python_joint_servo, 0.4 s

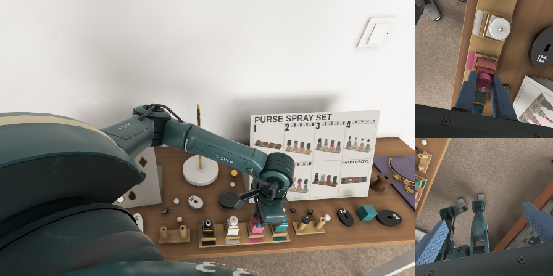R joints -21 137 35 115 -49 77 -137, 373 -242 413, 0 0 -100, 0 -100 0, 110. L joints 59 37 -85 109 -117 86 28, 380 124 88, -1 1 -100, 70 72 0, 21. Torso joints 448. Base. Head 42 42. Camera 91 56 623, 55 50 -67, 67 -74 0
right.servo_j([-0.363, 2.384, 0.606, 2.015, -0.847, 1.344, -2.386])
right.gripper.move(0.110)
left.servo_j([1.035, 0.648, -1.487, 1.903, -2.047, 1.493, 0.490])
left.gripper.move(0.021)
torso.move(0.448)
base.move(0.000, 0.000, 0.000)
head.move(0.733, 0.733)

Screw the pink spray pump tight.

right.servo_j([-0.363, 2.384, 0.606, 2.013, -0.846, 1.345, -2.387])
left.servo_j([1.118, 0.651, -1.589, 1.904, -2.011, 1.424, -0.302])
left.gripper.move(0.000)
head.move(0.732, 0.733)
